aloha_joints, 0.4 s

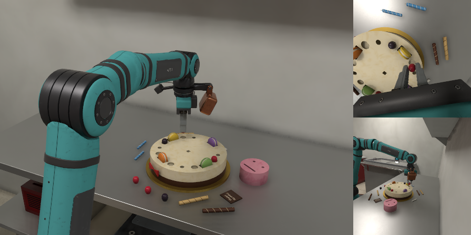R joints 0 14 89 0 77 67, 793 4 904, 0 0 -100, 92 39 0, 19. Camera -293 -430 1489, 83 35 -43, 39 -92 1
[-0.007, 0.236, 1.555, -0.002, 1.342, 1.174, 0.17]

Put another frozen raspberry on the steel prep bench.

[0.042, 0.358, 1.393, -0.001, 1.383, 1.124, 0.11]
